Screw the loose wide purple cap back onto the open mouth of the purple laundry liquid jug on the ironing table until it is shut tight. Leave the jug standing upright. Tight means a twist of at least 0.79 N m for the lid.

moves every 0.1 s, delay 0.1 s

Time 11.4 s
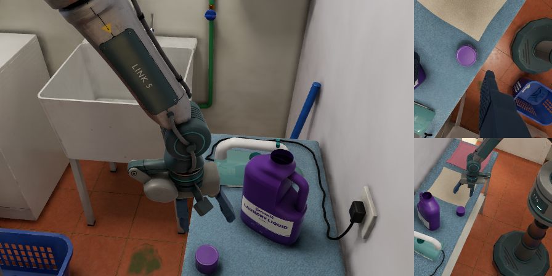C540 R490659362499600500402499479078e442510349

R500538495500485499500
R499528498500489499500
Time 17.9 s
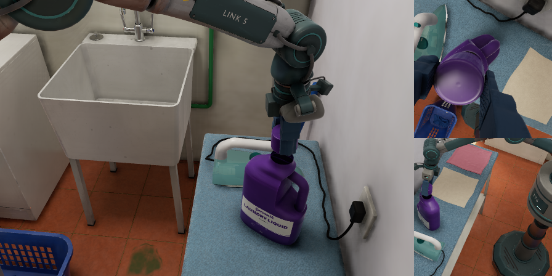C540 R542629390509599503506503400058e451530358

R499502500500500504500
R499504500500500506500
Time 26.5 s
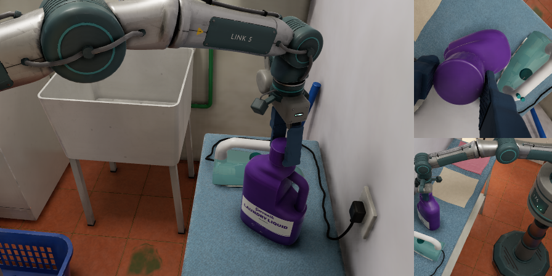C540 R540639404500600499476501597058e455552367

R497498500501501500514
hold
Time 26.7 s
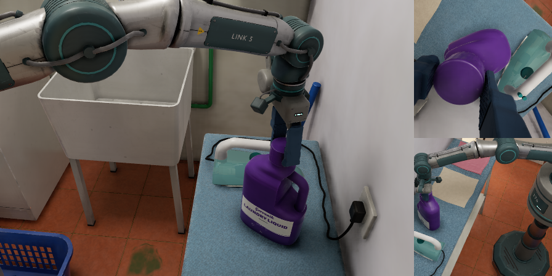C540 R540639404500600499477501597066e454552367

hold
R497498499501498500500
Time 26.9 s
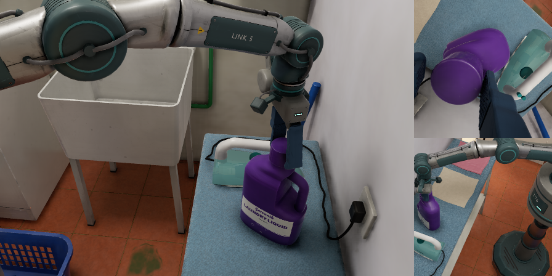C540 R540639404500600500477500597072e454551367

R494498501500489500500
R490498502500478500500
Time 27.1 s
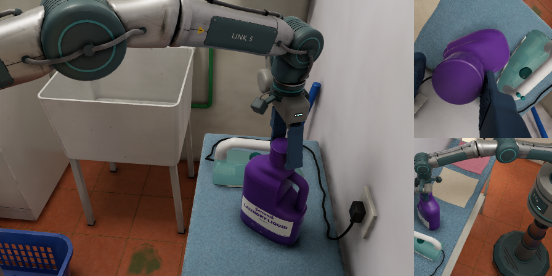C540 R540639404500600500473500596072e455551367

R487498499500465499500
R485499493500454499500
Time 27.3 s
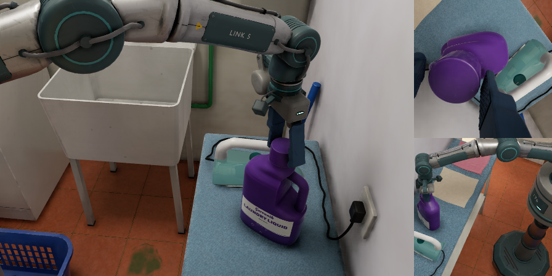C540 R538639405500600500454500589072e454549367

R486498489500448500500
R489498487499447500500
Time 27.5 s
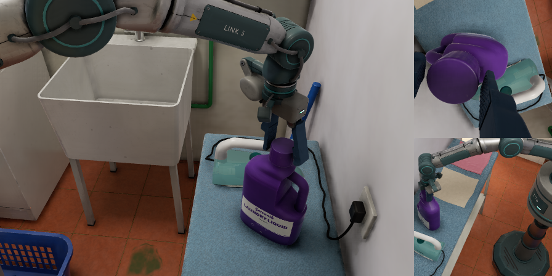C540 R534639402500600501419500558072e452540366

R493499486499447500500
R495498485499447500500
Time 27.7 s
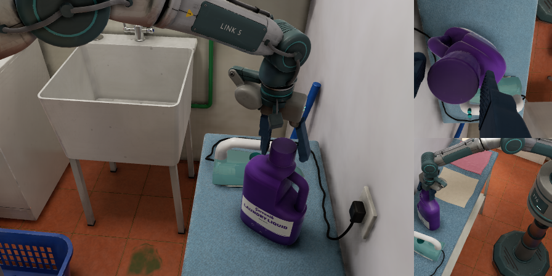C540 R533639400500600500405500532072e452538365

R497498485500447500500
R500498486500450500500
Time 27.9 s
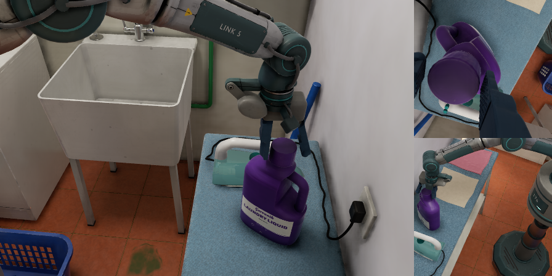C540 R533639397500600500400500492072e451536364

R503499490499460500500
R505499495499471500460
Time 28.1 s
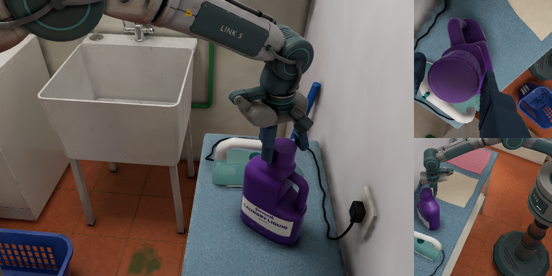C540 R534639394500600501409500458072e452535362

R503499499500484500460
R500498499500495500460
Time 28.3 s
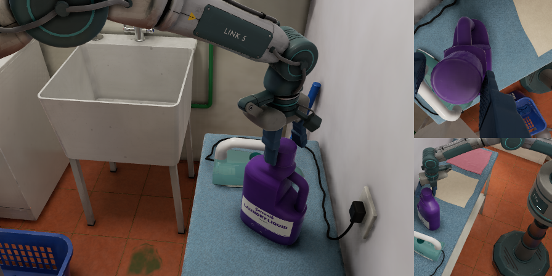C540 R535639393500600500419500441070e453537361

R498498499500500499460
R498498500500500499490
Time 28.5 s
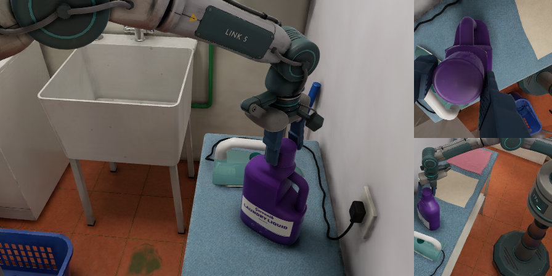C540 R535639393500600500420500440059e453537361

R498498500500500500490
R498499500499500500490
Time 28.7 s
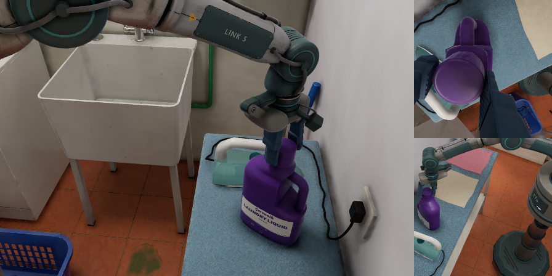C540 R535639393500600501420500440058e453536361

R497503499498500501500
R495508498498501502500
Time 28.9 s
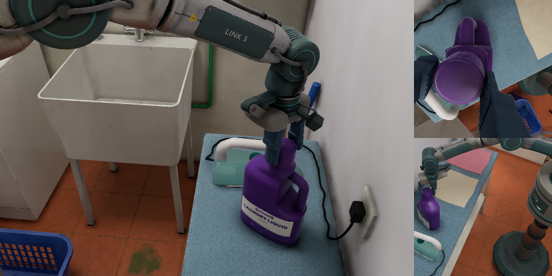C540 R535639393500600500420500440058e453537361

R494510499498507502500
R493512501497514503500
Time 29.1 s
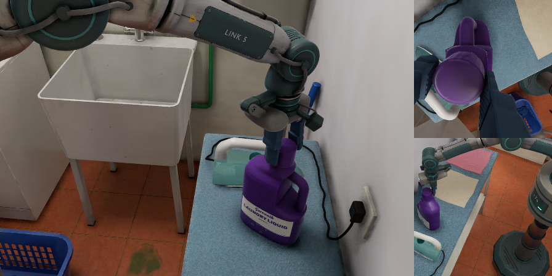C540 R535639393500600501417500444058e453537361

R492513503497522504500
R491514505498529504500
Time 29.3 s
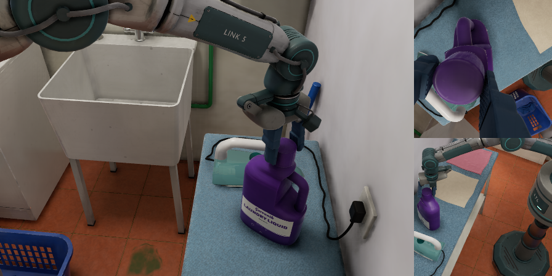C540 R535639394500600500410500457058e453538362

R490516506498533505500
R490519507499535506500
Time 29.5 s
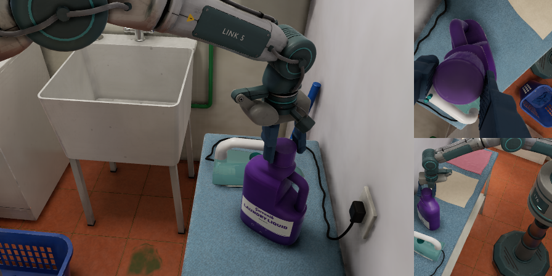C540 R534639396500600500402500480058e453539363

R491522508500535507500
R491525509501535508500
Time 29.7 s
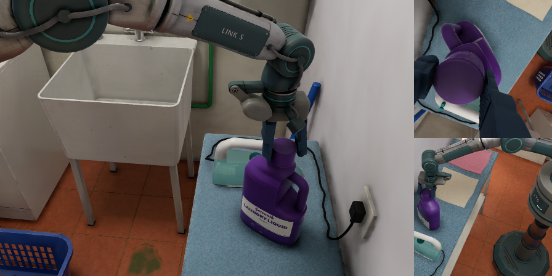C540 R534639398500600500400500506058e453540364

R492526510502536508500
R493527511503536508500
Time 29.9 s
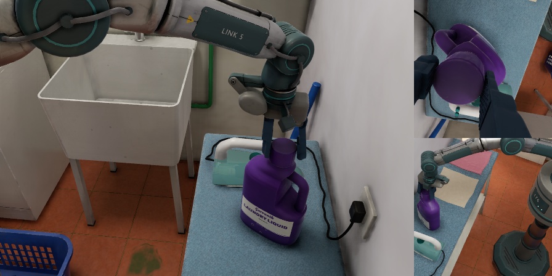C540 R535639399500600501403500525058e453541365

R495527511504535508500
R496527511505535507500
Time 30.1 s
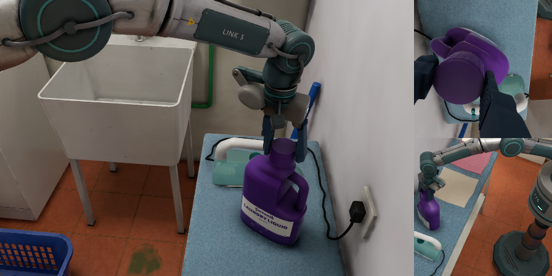C540 R536639401500600501413500550059e453543365

R497527510505534507500
R498527510506532507500
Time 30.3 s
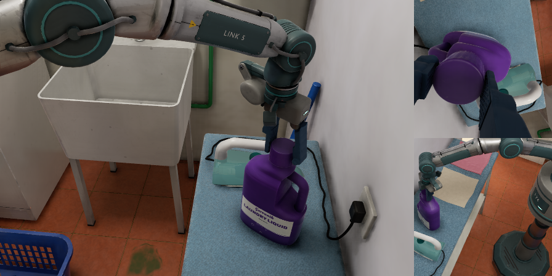C540 R537639402501600502429499570059e454546366

R498527508506527506500
R498527506506520505500
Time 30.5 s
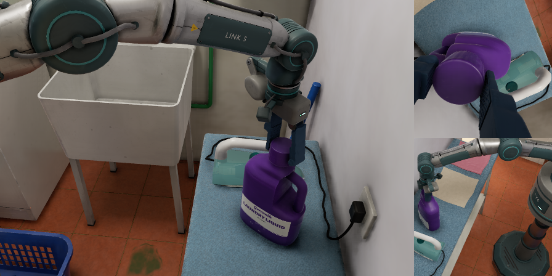C540 R538639404501600502448499585059e454549367

hold
R495527501505504506500
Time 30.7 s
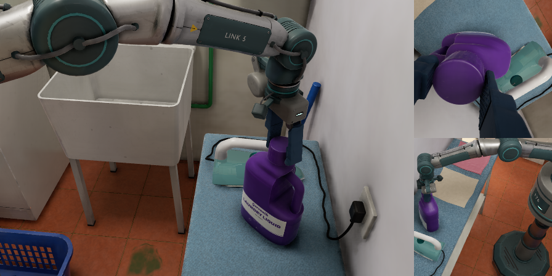C540 R538639405501600502455498589058e454550367

hold
hold
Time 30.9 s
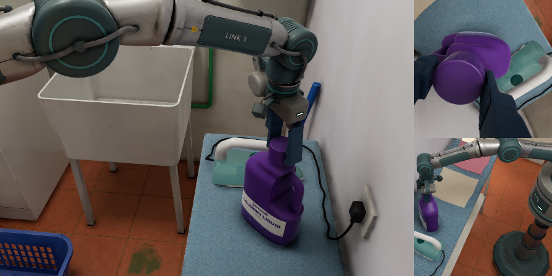C540 R538639405501600502455498589058e454550367

R495519502503503504500
R496512503501503503500
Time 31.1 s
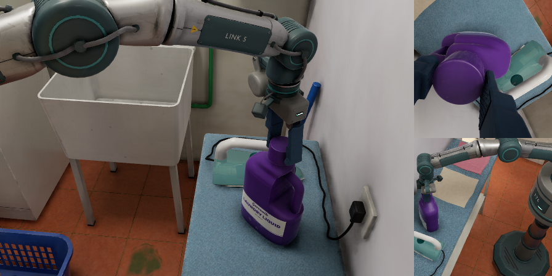C540 R538639405501600502455499589058e454550367

R496505501500502502500
R496500498499501501519
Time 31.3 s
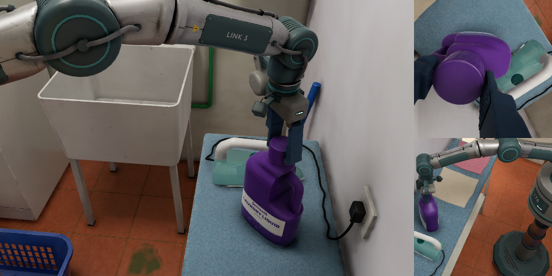C540 R539639406501600502457499590058e454550367

R496499497
R496499497499500501500
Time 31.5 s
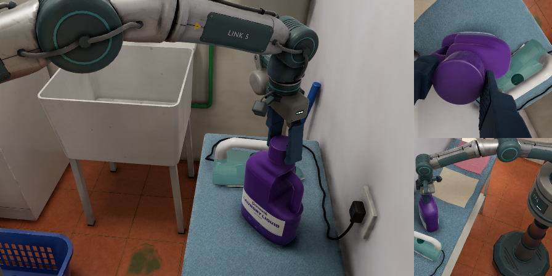C540 R539639406501600501457499590060e454549368

hold
R496497499499499500500
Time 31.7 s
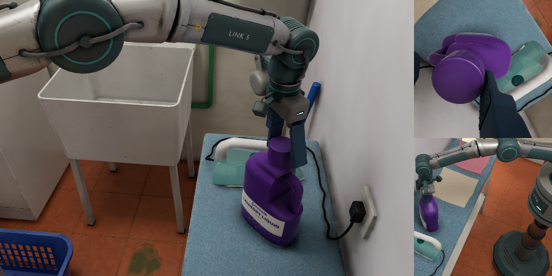C540 R538639405500600500457500590078e454549367

R494497501500493500500
R491498502500487500500
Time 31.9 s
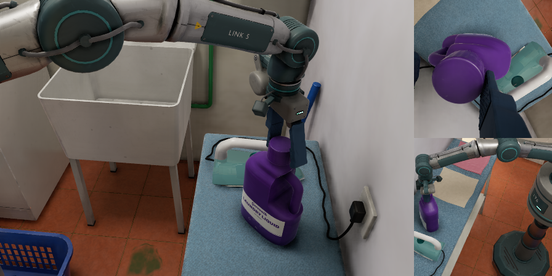C540 R538639405500600500455500589078e454549368

R493499502500490499500
R495499501500496500500
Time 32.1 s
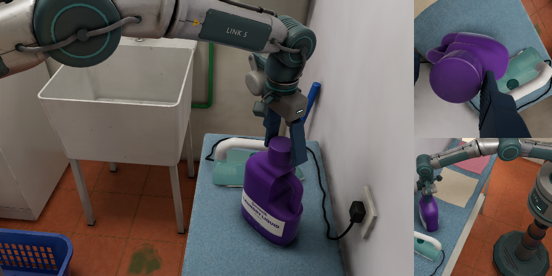C540 R537639406500600500446500584078e453547368

R497499500500499500500
hold
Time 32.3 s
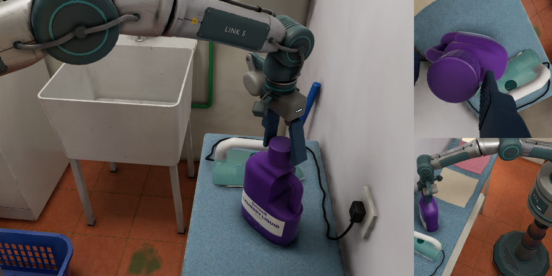C540 R536639406500600500445500583078e453546368

hold
R499500497500500500488
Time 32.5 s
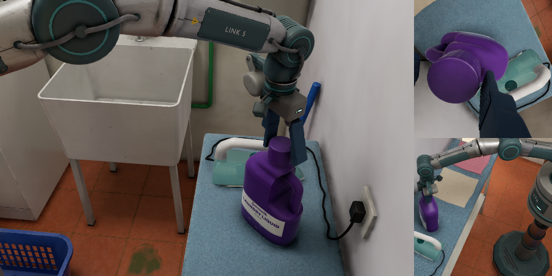C540 R536639406500600500445500583078e453546368

R500501495500500500460
R499501496500500500460
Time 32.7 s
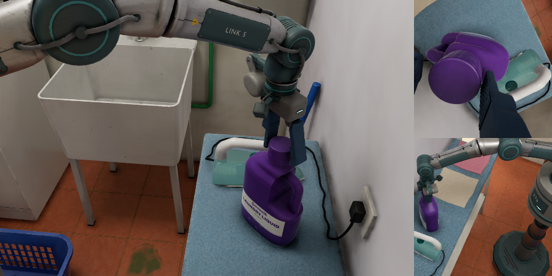C540 R537639405500600500445500583059e453546367

R498500499500500500460
R497500500500500500490
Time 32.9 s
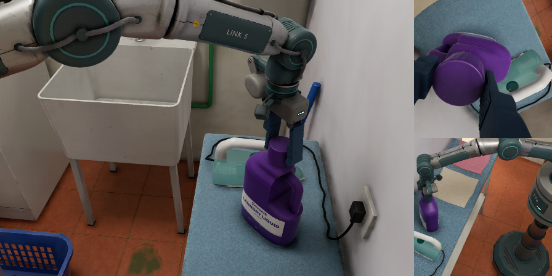C540 R537639405500600501445499583058e453546367

R497500500500500500490
R497500500500500499490
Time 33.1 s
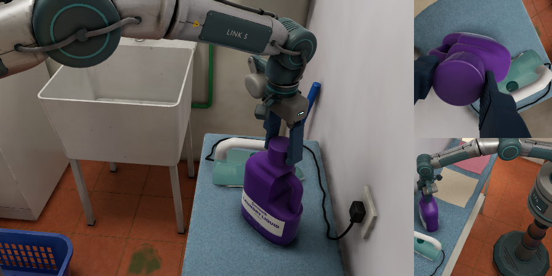C540 R537639405500600501445499583058e453546367

hold
hold
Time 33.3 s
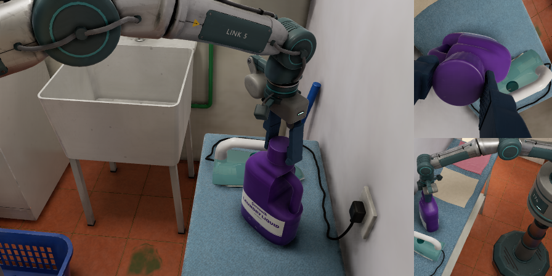C540 R537639405500600501445500583058e453546367

hold
hold
hold
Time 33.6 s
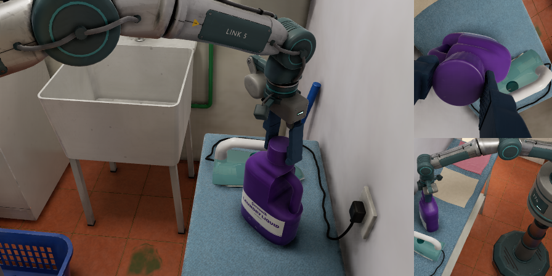C540 R537639405500600501445500583058e453546367

R497506501501500501500
R496512503503500502500
R494519504504500503500
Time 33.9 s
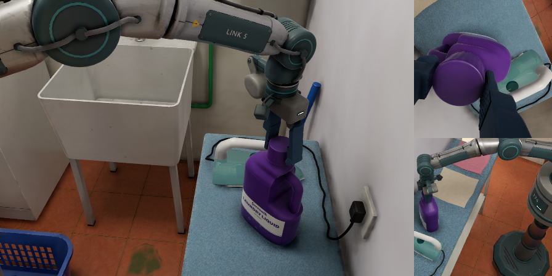C540 R537640405500600501445499583058e453547367

R493524505506500504500
R493527505
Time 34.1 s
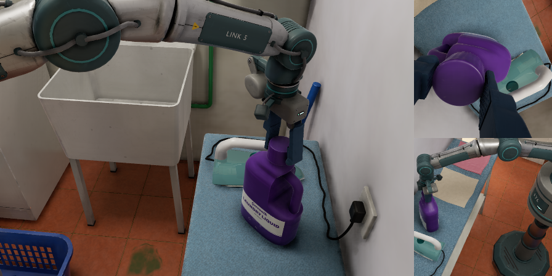C540 R537640405500600501445499583058e454549367

R493529505506501505500
R494530506507506505500
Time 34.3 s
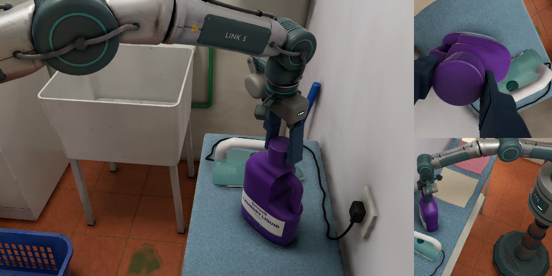C540 R537640405500600501445499583058e454550368

R495531507507512505500
R497532507507515505500
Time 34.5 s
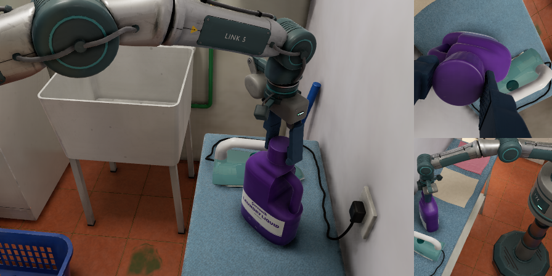C540 R537640405501600502447499585058e454550368

R497532506507514506500
R497532505507509505500
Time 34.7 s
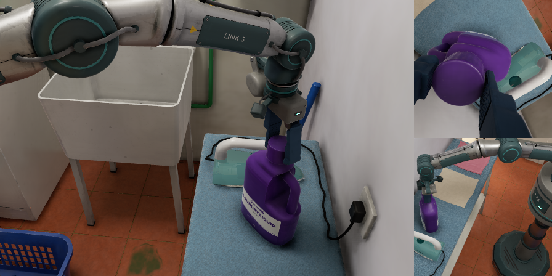C540 R537640406501600502456499590058e454551368

R497532503507505505500
hold
